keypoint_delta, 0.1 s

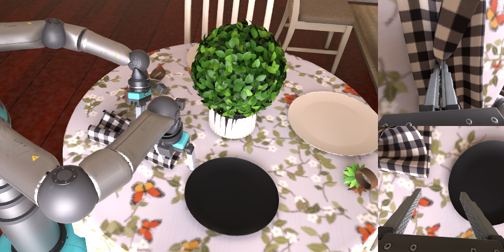R -31 708 600, 10 97 23, 91 0 -40, 78. L -155 794 795, 0 90 -44, -37 -41 -83, 2. Camera 821, 0 69 72, 100 0 0

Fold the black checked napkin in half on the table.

R465504529529500487471500513 L500500500498498496502502504
